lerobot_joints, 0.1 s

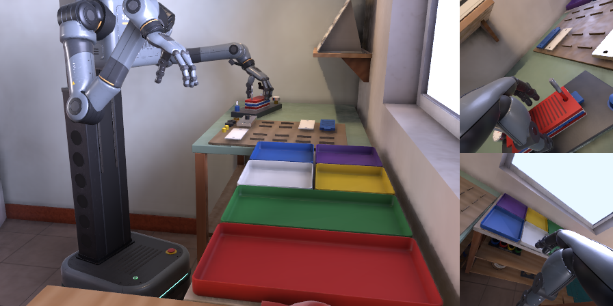R joints 11 18 -3 143 14 -115 20, 454 -247 1042, 0 0 -100, 100 0 0, 96, tips 17 -13 122, 29 106 123, 6 107 125, -18 107 121. L joints -38 43 35 119 65 -62 -13, 340 555 877, -1 -1 -100, -100 -1 1, 71, tips 16 -2 124, 28 -90 125, 6 -90 125, -13 -41 65. Torso joints 666. Base. Camera 1195 -1297 1198, -46 85 -28, 88 47 0
{"right_j1.pos": 11.4, "right_j2.pos": 18.0, "right_j3.pos": -2.9, "right_j4.pos": 143.4, "right_j5.pos": 14.4, "right_j6.pos": -115.1, "right_j7.pos": 19.8, "right_grip.pos": 100, "right_thumb_x.pos": 16.8, "right_thumb_y.pos": -12.6, "right_thumb_z.pos": 122.0, "right_index_x.pos": 29.1, "right_index_y.pos": 106.0, "right_index_z.pos": 123.5, "right_middle_x.pos": 5.6, "right_middle_y.pos": 106.9, "right_middle_z.pos": 124.6, "right_ring_x.pos": -18.0, "right_ring_y.pos": 106.8, "right_ring_z.pos": 121.1, "left_j1.pos": -38.3, "left_j2.pos": 43.2, "left_j3.pos": 34.5, "left_j4.pos": 119.2, "left_j5.pos": 64.7, "left_j6.pos": -61.9, "left_j7.pos": -12.7, "left_grip.pos": 74, "left_thumb_x.pos": 16.4, "left_thumb_y.pos": -2.3, "left_thumb_z.pos": 123.8, "left_index_x.pos": 27.5, "left_index_y.pos": -90.3, "left_index_z.pos": 125.0, "left_middle_x.pos": 5.6, "left_middle_y.pos": -90.3, "left_middle_z.pos": 125.0, "left_ring_x.pos": -13.2, "left_ring_y.pos": -40.6, "left_ring_z.pos": 65.2, "t1.pos": 666.2, "forward.pos": 0.0, "left.pos": 0.0, "turn_left.pos": 0.0}

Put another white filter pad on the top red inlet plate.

{"right_j1.pos": 11.4, "right_j2.pos": 18.0, "right_j3.pos": -2.9, "right_j4.pos": 143.4, "right_j5.pos": 14.5, "right_j6.pos": -115.1, "right_j7.pos": 19.8, "right_grip.pos": 100, "right_thumb_x.pos": 16.8, "right_thumb_y.pos": -12.6, "right_thumb_z.pos": 122.0, "right_index_x.pos": 29.1, "right_index_y.pos": 105.9, "right_index_z.pos": 123.5, "right_middle_x.pos": 5.6, "right_middle_y.pos": 106.9, "right_middle_z.pos": 124.6, "right_ring_x.pos": -18.0, "right_ring_y.pos": 106.8, "right_ring_z.pos": 121.1, "left_j1.pos": -38.6, "left_j2.pos": 44.9, "left_j3.pos": 37.7, "left_j4.pos": 122.1, "left_j5.pos": 66.3, "left_j6.pos": -65.2, "left_j7.pos": -9.8, "left_grip.pos": 75, "left_thumb_x.pos": 16.5, "left_thumb_y.pos": -2.0, "left_thumb_z.pos": 123.8, "left_index_x.pos": 27.8, "left_index_y.pos": -90.5, "left_index_z.pos": 125.0, "left_middle_x.pos": 5.6, "left_middle_y.pos": -90.6, "left_middle_z.pos": 125.0, "left_ring_x.pos": -13.3, "left_ring_y.pos": -40.4, "left_ring_z.pos": 66.7, "t1.pos": 666.3, "forward.pos": 0.0, "left.pos": 0.1, "turn_left.pos": 0.0}
